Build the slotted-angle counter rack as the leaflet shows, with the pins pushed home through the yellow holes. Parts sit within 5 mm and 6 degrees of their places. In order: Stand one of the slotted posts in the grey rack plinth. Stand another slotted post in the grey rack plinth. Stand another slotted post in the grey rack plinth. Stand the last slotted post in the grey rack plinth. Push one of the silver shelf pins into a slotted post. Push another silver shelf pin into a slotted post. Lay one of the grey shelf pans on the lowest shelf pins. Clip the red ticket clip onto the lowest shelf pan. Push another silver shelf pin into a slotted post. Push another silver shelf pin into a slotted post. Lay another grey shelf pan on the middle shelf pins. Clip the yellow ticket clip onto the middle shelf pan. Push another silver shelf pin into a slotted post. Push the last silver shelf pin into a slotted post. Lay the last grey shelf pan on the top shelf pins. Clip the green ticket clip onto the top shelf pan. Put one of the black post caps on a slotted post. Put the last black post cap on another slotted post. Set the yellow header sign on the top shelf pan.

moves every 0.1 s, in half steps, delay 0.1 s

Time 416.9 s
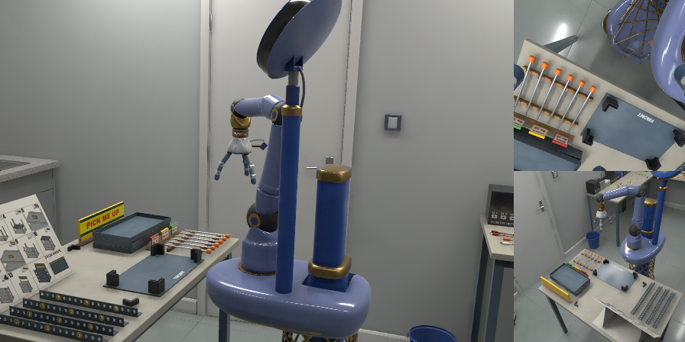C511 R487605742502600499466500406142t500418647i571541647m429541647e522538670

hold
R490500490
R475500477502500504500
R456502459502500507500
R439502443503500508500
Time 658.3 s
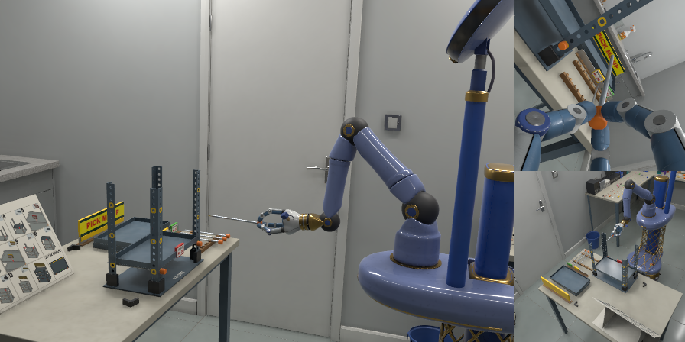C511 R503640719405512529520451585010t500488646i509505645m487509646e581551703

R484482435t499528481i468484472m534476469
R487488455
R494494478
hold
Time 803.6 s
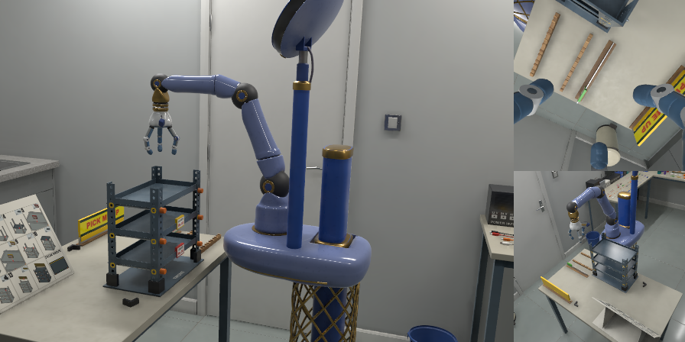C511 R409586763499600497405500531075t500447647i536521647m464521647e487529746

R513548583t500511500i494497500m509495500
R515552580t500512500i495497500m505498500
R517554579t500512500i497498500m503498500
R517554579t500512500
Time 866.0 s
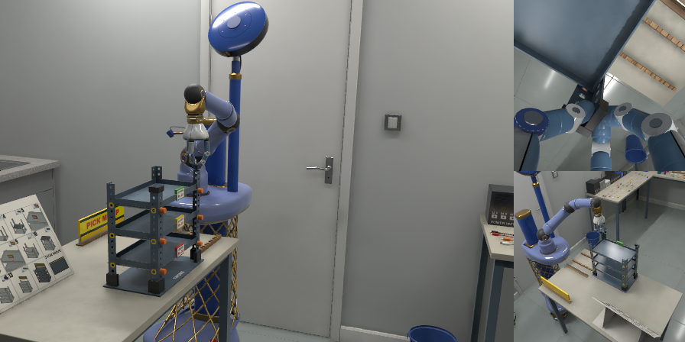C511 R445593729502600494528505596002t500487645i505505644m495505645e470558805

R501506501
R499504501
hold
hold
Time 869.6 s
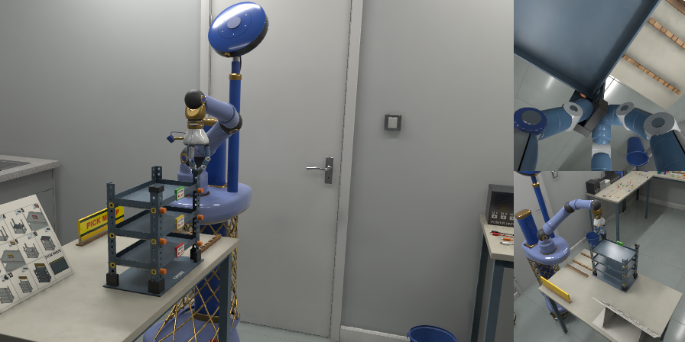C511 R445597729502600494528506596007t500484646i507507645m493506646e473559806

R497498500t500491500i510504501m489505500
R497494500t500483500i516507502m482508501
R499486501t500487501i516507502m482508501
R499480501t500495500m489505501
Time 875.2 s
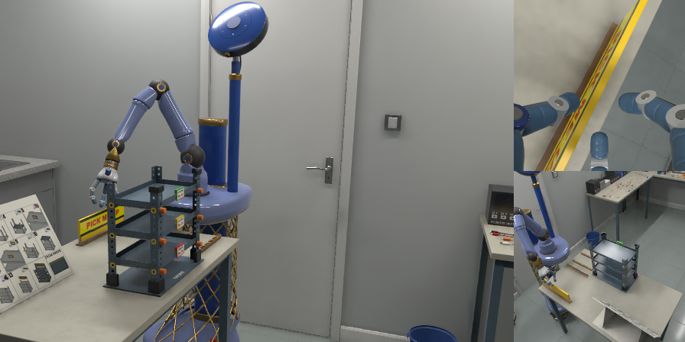C511 R340651796485587453405501532042t500471646i525515646m475515647e386534866

R500532500
R500526500
R500516500
R501508499
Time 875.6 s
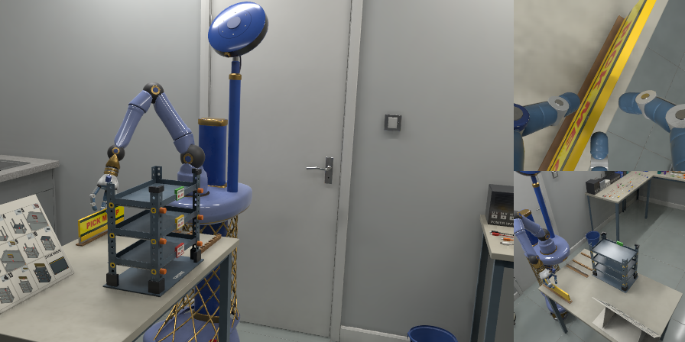C511 R340656796485587453405501532042t500471646i525515646m475515647e381537866

hold
hold
hold
Rt500504500i497498500m505497499
hold
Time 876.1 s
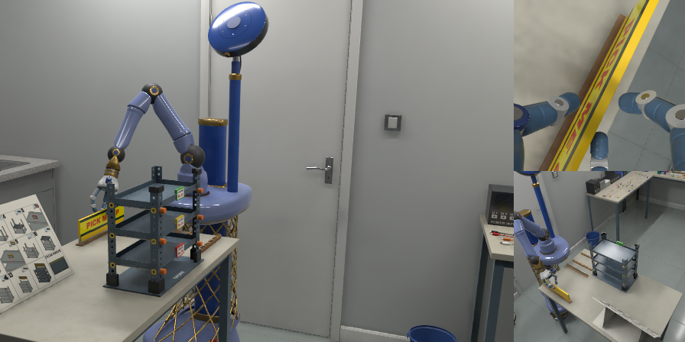C511 R341658796485587453405500532041t500472646i524514646m475514647e381537866

Rm505497500
Rt500504500i497498500m504498500
Rt500504500i497498500m504498500
Rt500504500i497498500m504497500
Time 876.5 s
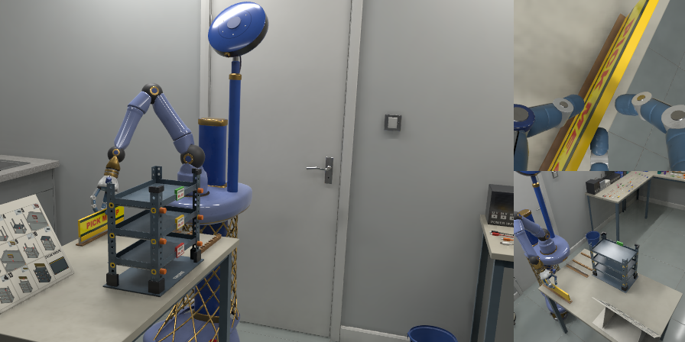C511 R341658796485587453405500532030t500477646i521512646m481511647e381537866

Rt500504500i497498500m504498500
Rt500504500i497498500m504498500
Rt500504500i497498500m504498500
Rt500504500i497498500m504497500
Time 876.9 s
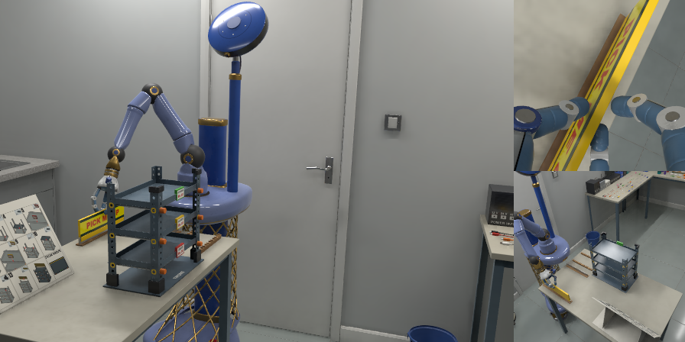C511 R341658796485587453405500532021t500482646i517510646m485509647e381537866

Rt500504500i496498500m504497500
Rt500504501m505497500
Rt500499500i496498500m505497499
Ri496498500m501499499
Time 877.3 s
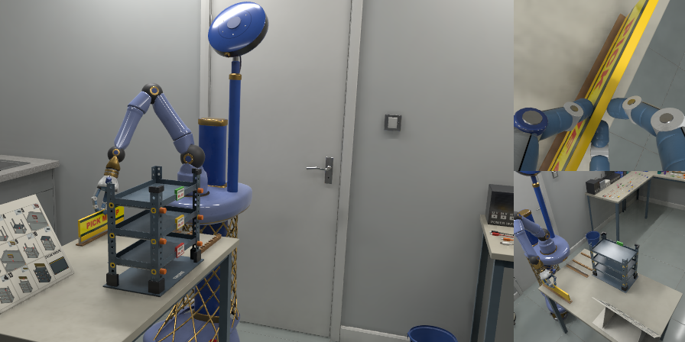C511 R341657796485587453405500532014t500484647i514508646m489507648e381537866

Ri496498500
Ri496498500
Ri496497500
R500498500i496497500
R500494500i500499500
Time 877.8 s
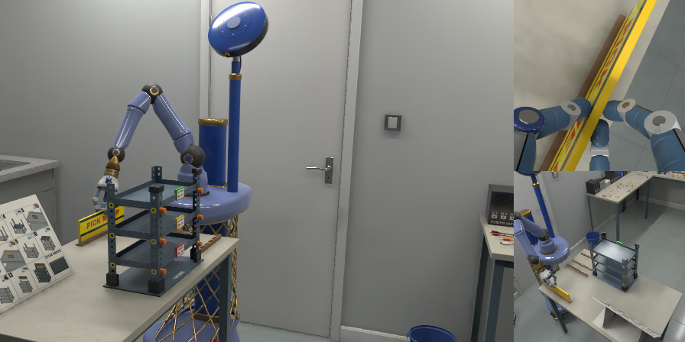C511 R341657796485587453405500532012t500482647i509506647m489507646e381537866

R500490500t500512495i487492491m514492492
R500486500t500524487i474485478m527484479
R500484500t500531480i468480468m533481469
R500482500i470481470m529482472
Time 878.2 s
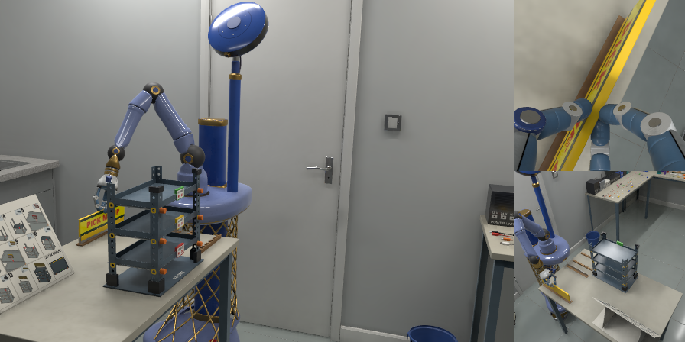C511 R341655796485587453405500531003t500485646i505505645m494505644e383536866

R499480501i469481469m530481471
R500482500m529481472
R500484500t500528482i470480470
R500488500
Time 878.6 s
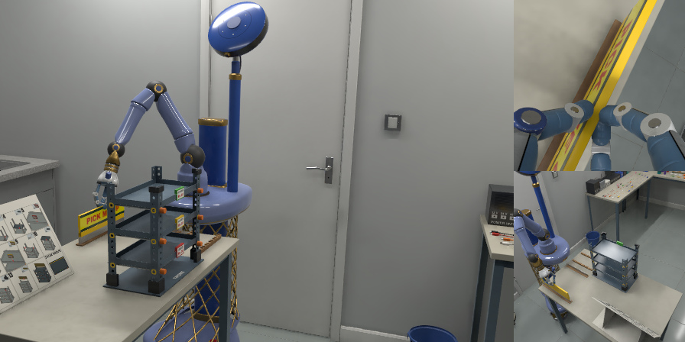C511 R341652796485587453405500532003t500486645i505505644m495505644e385534866

R500492500
hold
hold
hold
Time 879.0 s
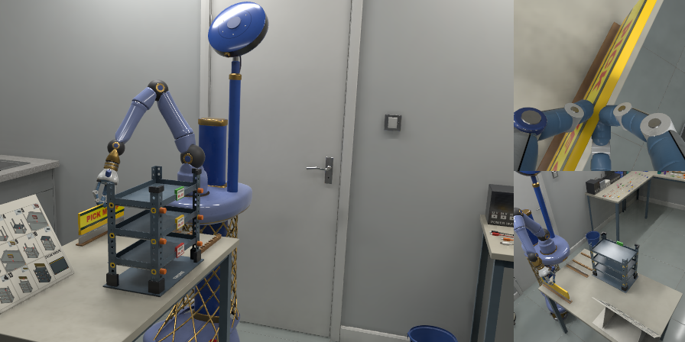C511 R341650796485587453405500532003t500486645i505505644m495505644e387533866

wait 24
R503488500
R504476498
R507462496
R507452493
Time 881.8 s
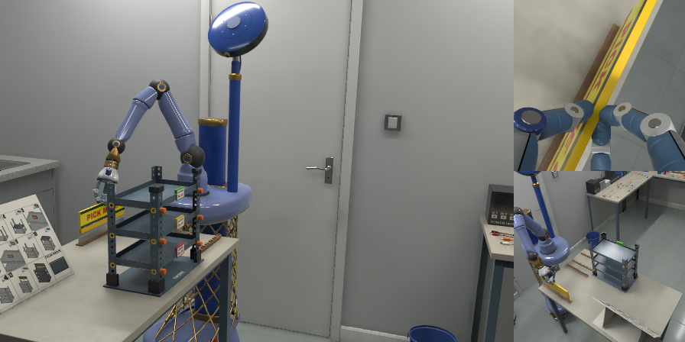C511 R341648796485587453405500532003t500486645i505505644m495505644e389532866

R509448487
R511450483
R512454478
R513456477
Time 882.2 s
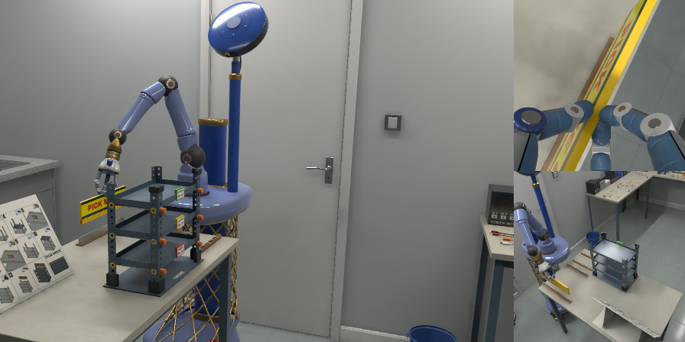C511 R343636792484587453405500532003t500486645i505505644m495505644e401527863

R516454477
R516454477
R515454475
R513456477
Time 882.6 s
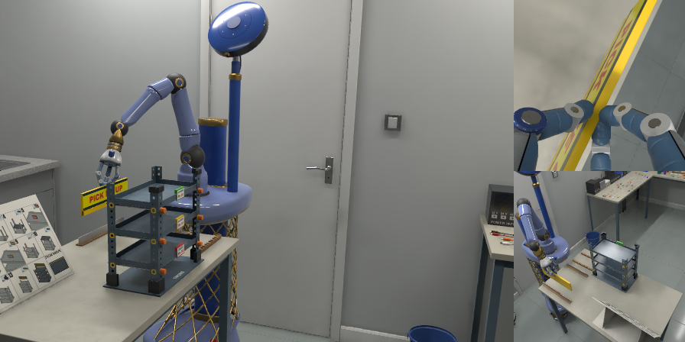C511 R347626787485587453405500532003t500486645i505505644m495505644e411524859

R515456475
R515458475
R512464481
R508474488
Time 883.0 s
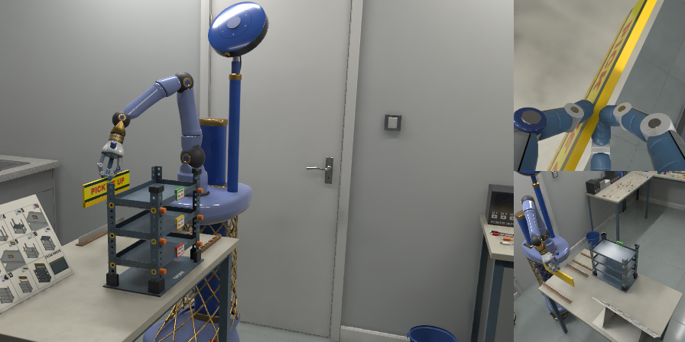C511 R350616782485587453405500532003t500486645i505505644m495505644e419523855

R505488494
R501496499
hold
hold
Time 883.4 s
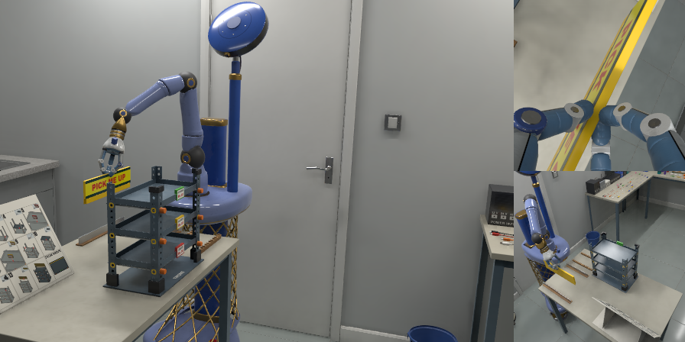C511 R351614781485587453405500532003t500486645i505505644m495505644e420523854

R501490493
R507478484
R511466477
R513458471
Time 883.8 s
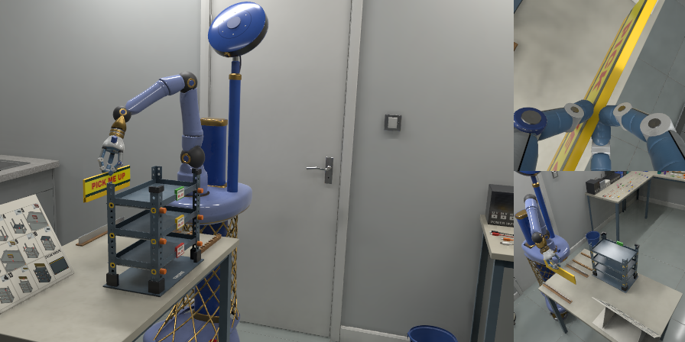C511 R352611779485587453405500532003t500486645i504505644m495505644e422523853

R514456467
R514456467e507498498
R513456468
R514456467
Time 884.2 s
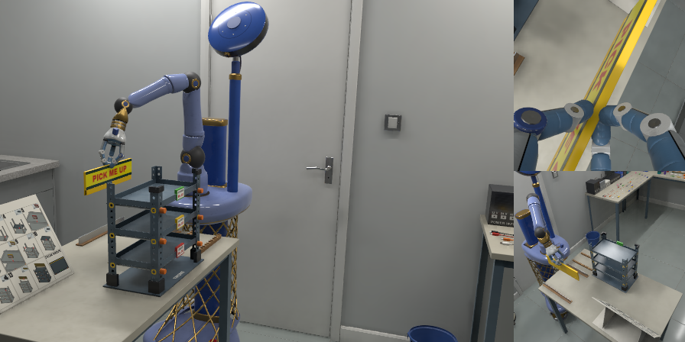C511 R355602773485587453405500532003t500486645i504505644m495505644e425523852

R514456467
R513454468
R513454468499498499500
R514456467
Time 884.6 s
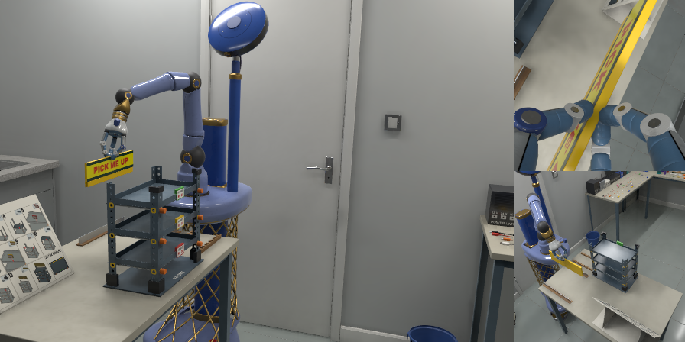C511 R359591765485587453405500531003t500486645i504505644m495505644e424523852

R513456468
R513454468
R514454467
R513458468
